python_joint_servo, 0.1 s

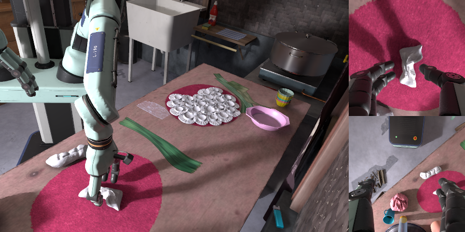R joints -29 34 12 82 -51 95 -72, 531 39 1067, 0 0 -100, 0 100 0, 152, tips 0 -92 177, 15 90 178, -15 90 178. L joints 2 47 -6 73 -37 69 147, 701 321 833, 0 0 -100, 96 -29 0, 61, tips 0 43 177, 15 -41 178, -15 -41 178. Torso joints 429. Camera 1201 385 1462, -79 18 -59, 15 98 11
right.servo_j([-0.509, 0.587, 0.210, 1.431, -0.888, 1.657, -1.253])
right.gripper.move(0.152)
right.move_thumb(0.000, -0.092, 0.177)
right.move_index(0.015, 0.090, 0.178)
right.move_middle(-0.015, 0.090, 0.178)
left.servo_j([0.037, 0.817, -0.113, 1.280, -0.642, 1.208, 2.560])
left.gripper.move(0.061)
left.move_thumb(0.000, 0.043, 0.177)
left.move_index(0.015, -0.041, 0.178)
left.move_middle(-0.015, -0.041, 0.178)
torso.move(0.429)

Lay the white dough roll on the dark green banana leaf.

right.servo_j([-0.498, 0.571, 0.209, 1.447, -0.885, 1.651, -1.260])
left.servo_j([0.013, 0.782, -0.123, 1.271, -0.649, 1.265, 2.541])
left.gripper.move(0.068)
left.move_thumb(0.000, 0.046, 0.177)
left.move_index(0.015, -0.044, 0.178)
left.move_middle(-0.015, -0.044, 0.178)
